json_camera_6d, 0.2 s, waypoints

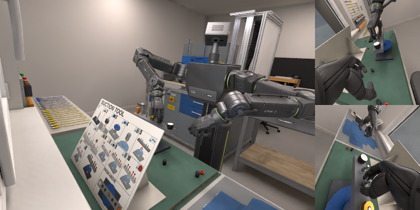R 7 77 845, -8 96 27, 16 28 -95, 18, tips 12 24 104, 20 55 106, 5 55 105, -8 34 54, -18 34 48. L 171 129 673, -2 86 51, 97 14 -19, 17, tips 14 -19 90, 14 -60 92, 5 -37 62, -8 -34 55, -18 -33 50. Base. Camera 1273, 8 -96 -27
{"right": {"position": [0.007, 0.077, 0.845], "rotation": [0.984, 0.038, 0.176, 0.159, 0.279, -0.947], "gripper": 0.018, "thumb": [0.012, 0.024, 0.104], "index": [0.020, 0.055, 0.106], "middle": [0.005, 0.055, 0.105], "ring": [-0.008, 0.034, 0.054], "little": [-0.018, 0.034, 0.048]}, "left": {"position": [0.171, 0.129, 0.673], "rotation": [0.232, -0.490, 0.840, 0.972, 0.138, -0.188], "gripper": 0.017, "thumb": [0.014, -0.019, 0.090], "index": [0.014, -0.060, 0.092], "middle": [0.005, -0.037, 0.062], "ring": [-0.008, -0.034, 0.055], "little": [-0.018, -0.033, 0.050]}, "base": [0.000, 0.000, 0.000]}

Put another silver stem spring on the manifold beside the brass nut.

{"right": {"position": [0.007, 0.077, 0.845], "rotation": [0.984, 0.038, 0.176, 0.159, 0.279, -0.947], "gripper": 0.019, "thumb": [0.012, 0.024, 0.104], "index": [0.020, 0.056, 0.106], "middle": [0.005, 0.055, 0.105], "ring": [-0.008, 0.033, 0.056], "little": [-0.018, 0.033, 0.050]}, "left": {"position": [0.172, 0.129, 0.673], "rotation": [0.232, -0.490, 0.840, 0.972, 0.137, -0.189], "gripper": 0.017, "thumb": [0.013, -0.019, 0.091], "index": [0.014, -0.060, 0.092], "middle": [0.005, -0.037, 0.062], "ring": [-0.008, -0.034, 0.055], "little": [-0.018, -0.033, 0.050]}, "base": [0.000, 0.000, 0.000]}
